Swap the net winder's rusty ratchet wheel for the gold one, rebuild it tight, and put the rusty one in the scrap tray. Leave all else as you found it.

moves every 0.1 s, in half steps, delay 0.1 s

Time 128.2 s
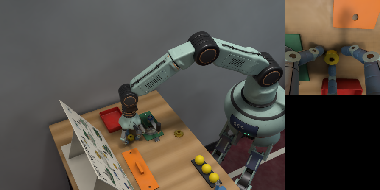C541 R485772501500600500400500505042t500471646i525514646m474515646e558665516

R502458499t500502500i498499500m501500500
R503432501i497499499m503499499
R505410504t500501500i499500500m501499500
R516400512t500502499i498499499m503498499
R532404521t500501500i500500501m500500501
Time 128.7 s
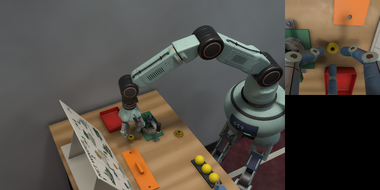C541 R486755501500600500400500505039t500473646i523514646m475514646e565655518

R555428533t500502500i498499500m502499500
R574460545502502499500t500505499i494496498m506497498
R579494550t500499500i501500500m501499500
R575520547i502501501
R551536533t500497501
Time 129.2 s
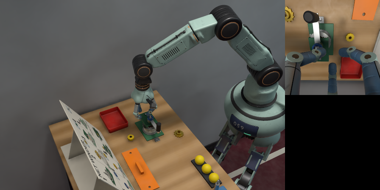C541 R504744512500600500400500506033t500475646i521512646m479512646e580638523

R522542515
R504540502
R499532498
R500518500
R500506500
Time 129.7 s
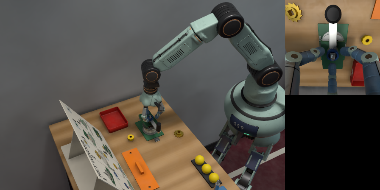C541 R508753515500600500400500506036t500473647i523513647m478513646e578640523

hold
R500500500t500505500i496497500m504498500
hold
Rt500505500i495497500m504498500
Rt500505500i495498500m504498500
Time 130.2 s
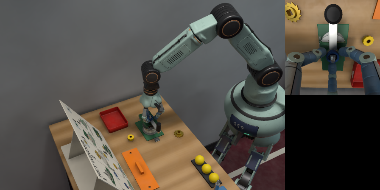C541 R508753515500600500400500506028t500478647i519511647m481511646e578640523

Rt500505500i495498500m504498500
Rt500503500i498499500m504498500
Rt500502499i496498498m503498499
Rt500506497i492495496m507496496
Rt500505497i493496496m506497496
Ri494496497m505497497
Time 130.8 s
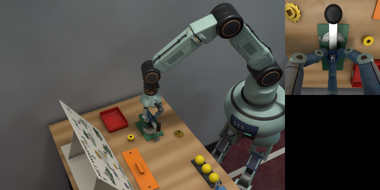C541 R508753515500600500400500506022t500481647i516510647m483510646e578640523

Rt500504498
R500492500
R500466500
R509444504
R542448518
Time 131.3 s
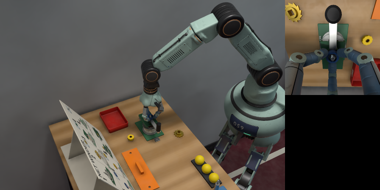C541 R508749515500600500400500506022t500481646i516509647m483510646e581637524

R574466529
R586496534t500505498i493496497m506497497
R581530533
R559564524
R539588517
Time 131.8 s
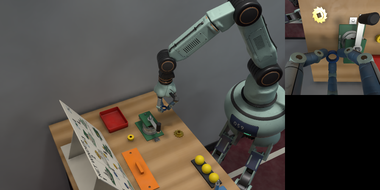C541 R527748522500600500400500506022t500481646i516509647m483510646e593629526

R521594509
R511584503
R505566502
R501546502
R500522500
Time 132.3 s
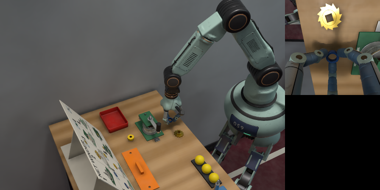C541 R532769524501600500400501505022t500481646i516509647m483510646e581637525

hold
hold
hold
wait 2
R500502500
R500508500
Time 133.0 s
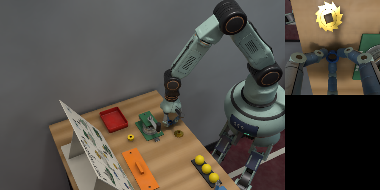C541 R532771524500600500400500506022t500481646i516509647m483510646e581637524

R500510500
R500510500
R500508500
R500500500
hold
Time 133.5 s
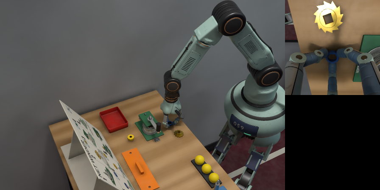C541 R532772524500600500400500505022t500481646i516509646m483510646e580638524

hold
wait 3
Rt500503499i496497498m504498499
R500500500t500501500i499499500m501499500
Rt500498500i501501500m499501500
Rt500496500i503502500m497502500
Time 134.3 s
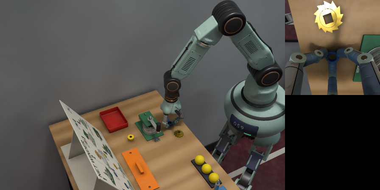C541 R532772524500600500400500506023t500480647i516509647m482510646e580638524

Rt500494500i506504500m495503500
Ri506504500m495503500
Ri505503500m497502500
Ri504502500
Ri502500500
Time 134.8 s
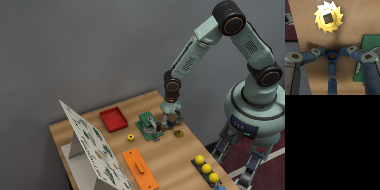C541 R532772524500600500400500505037t500474647i523514646m477513646e580638524

R500498500i500499500
R500490500
R500470500
R498444501498500501500t500498500i500501500m499501500
R495420498
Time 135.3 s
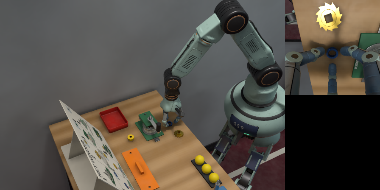C541 R531766524500600500400500505037t500474647i523513646m477513646e584634525

R488406495t500499500
R475404489
R458414482
R434446473
R415478468
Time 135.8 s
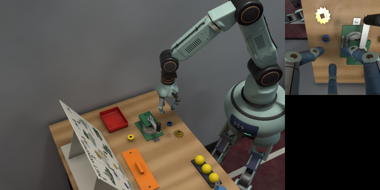C541 R522743520499600500400499506039t500473647i523514646m476514646e592629526

R414510466
R430534473
R462552485
R488558495
R500550500
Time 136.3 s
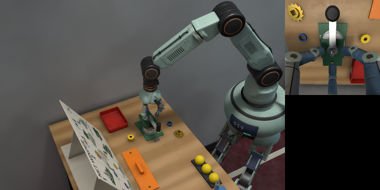C541 R508752515500600500400500506039t500473647i523514646m476514646e578639523

R503536501
R503520501
hold
hold
Rt500505500i497498500m504498500
hold
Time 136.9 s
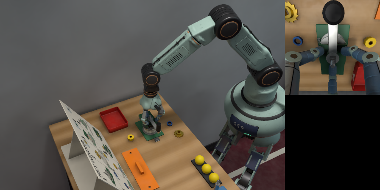C541 R508757515500600500400500506039t500473647i523514646m476514646e576641523

Rt500505500i497498500m504498500
Rt500505500i496498500m504497500
Rt500505500i497498500
Rt500505500i496498500m504497500
Rt500500499i496498500m504498500
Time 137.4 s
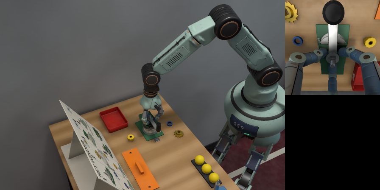C541 R508757515500600500400500506025t500480647i518511646m482510646e576641523

Ri501500500m504498500
Rt500504499i498498499m502499499
Rt500511496i490494495m509495495
Rt500515494i485491492m513492492
hold
Rt500512495
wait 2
R497498499
